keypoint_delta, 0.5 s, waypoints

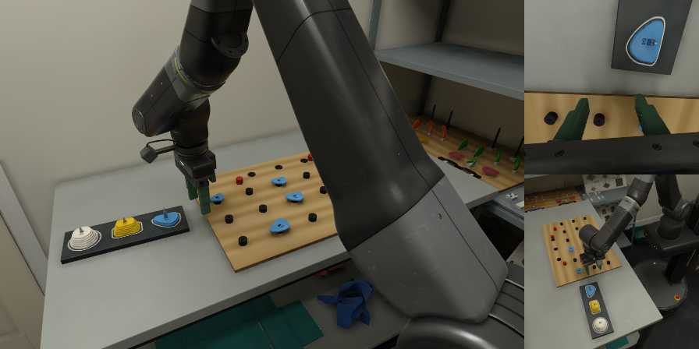R -151 443 616, 0 100 0, -55 0 84, 57. Base. Camera 519, -1 52 85, 100 2 0

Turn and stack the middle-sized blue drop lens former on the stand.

R618504485519500517481500482
